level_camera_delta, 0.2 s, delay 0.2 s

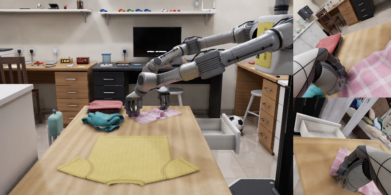R 98 447 1612, 2 100 -3, 57 -4 -82, 0, tips 18 46 131, 24 61 134, 6 64 134, -11 62 132. L -61 447 1464, -2 100 3, 66 3 -75, 1, tips 18 -46 131, 24 -61 133, 6 -64 133, -11 -63 131. Base. Camera 1222, 0 24 97, 100 0 0

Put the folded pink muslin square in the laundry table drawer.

R500491500500500500501t499503499i500496499m500497500r500498500 L500491500500500500499t499497500i499504500m500502501r500502500 B500500500
